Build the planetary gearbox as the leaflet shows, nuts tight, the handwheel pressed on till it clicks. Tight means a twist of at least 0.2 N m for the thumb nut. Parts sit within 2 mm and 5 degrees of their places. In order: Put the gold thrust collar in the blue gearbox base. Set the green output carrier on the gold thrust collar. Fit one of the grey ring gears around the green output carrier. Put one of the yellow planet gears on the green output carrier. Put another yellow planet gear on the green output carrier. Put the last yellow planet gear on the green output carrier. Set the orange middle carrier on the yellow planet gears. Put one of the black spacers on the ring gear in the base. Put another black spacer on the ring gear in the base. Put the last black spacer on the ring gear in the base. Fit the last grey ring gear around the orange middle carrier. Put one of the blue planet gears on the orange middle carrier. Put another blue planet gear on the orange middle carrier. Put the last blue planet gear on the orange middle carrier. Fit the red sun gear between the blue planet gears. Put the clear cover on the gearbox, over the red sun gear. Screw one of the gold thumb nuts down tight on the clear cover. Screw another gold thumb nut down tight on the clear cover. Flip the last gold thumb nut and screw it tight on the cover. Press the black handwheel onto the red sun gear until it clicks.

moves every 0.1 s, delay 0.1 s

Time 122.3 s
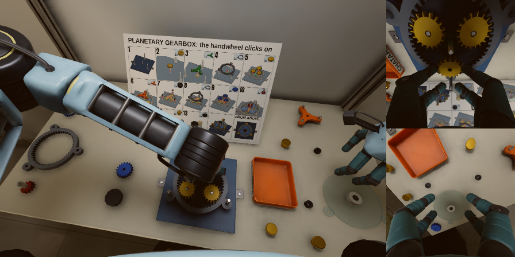C556 R593596294500600500559500580056t519464631i519536631m481536631r481465631e627551226 L508612303506593537401500517042t518528631i519469631m481484629r481516629e434538303 E499556

L499500499
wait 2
L499500499
L498501500500499500500i501513497
L498503500
L498505500
L499507499i501512497
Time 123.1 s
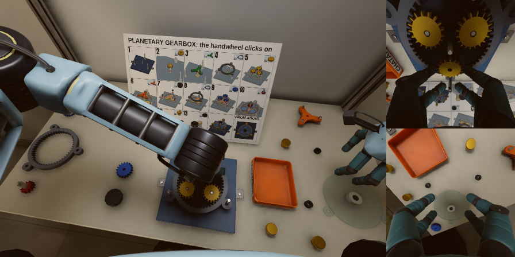C556 R593596294500600500559500580056t519464631i519536631m481536631r481465631e627551226 L508613303506593537401500516042t518528631i519470631m481484629r481516629e434538303 E499556

L499507499i501512497
L499507499i501512497
L499507499i501512498
L499506499
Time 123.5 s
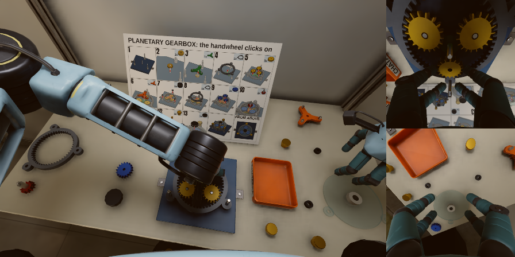C556 R593596294500600500559500580056t519464631i519536631m481536631r481465631e627551226 L508615303506593537401500516042t518528631i519470631m481484629r481516629e435539303 E499556

Li501512498
Li501512498
Li501512498
Li501512498
Li501512498
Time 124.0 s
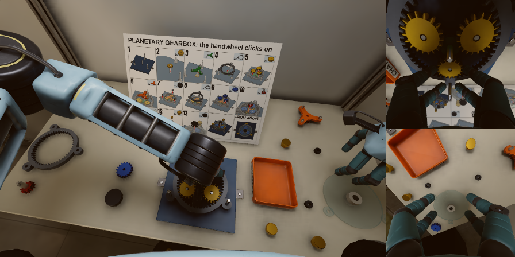C556 R593596294500600500559500580056t519464631i519536631m481536631r481465631e627551226 L508617303506593537401500516042t518528631i519469631m481484629r481516629e435540304 E499556

R499499500t500494500i500506500m500506500r500494500 Lt500494499i501509498
R499500506500503500500t500482500i500517500m500518500r500482500 Lt500498500i500503500
R500500514500507500500t500482500i500518500m500518500r500482500 L499499498t500501500i500499500m500499500r500501500
R502501531500513500500 L498499496t500503500i500497500m500497500r500503500
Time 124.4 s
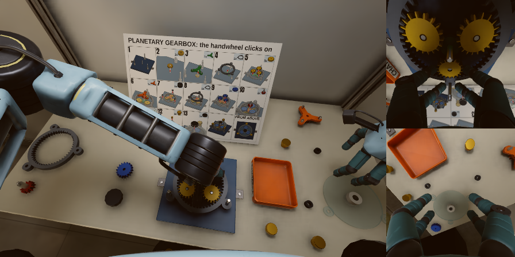C556 R593596295500600500560500580075t519454632i519545632m481544632r481456632e627551226 L508617303506593537401500516043t518528631i519469631m481484629r481516629e435540304 E499556

R503502546500519500500 L498499494t500505500i500495500m500494501r500506501
R504503560500525500500 L498499493t500510500i500490500m500484502r500516502
R504504569501529500500 L498498492t500508500i500492500m500484502r500516502
R504504573501530500500r500499500 L498492494t500503500i500498500m500486502r500514502
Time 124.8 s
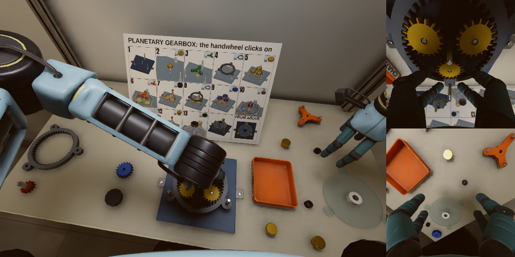C556 R595597310499600499576501565093t519446631i519554631m481554631r481446631e628547239 L507616301506593537401500516057t518535631i519462631m481475630r481525630e435540304 E499556

R505505574501531499500e485486564 L495483495500498500500i500503500
R505507573501530499500e480486562 L481473496499492500500m500496500r500504500
R505508570502529499500 L463466495497483500500m500498500
R504511561502523499500 L443465493494470499500
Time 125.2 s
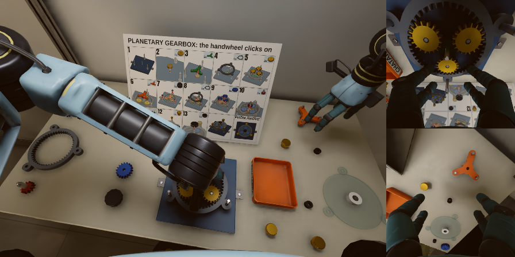C556 R597600333499600498593502536093t519445631i519555631m481554631r481446631e624542260 L504611300504593537401500512057t518537631i519463631m481465631r481535631e433538303 E499556

R502513549502516499500 L429468492492459499500m500499500r500501500
R501514531 L421474491490452498500
R500514515 L418478491490448498500
L418482495490447497500
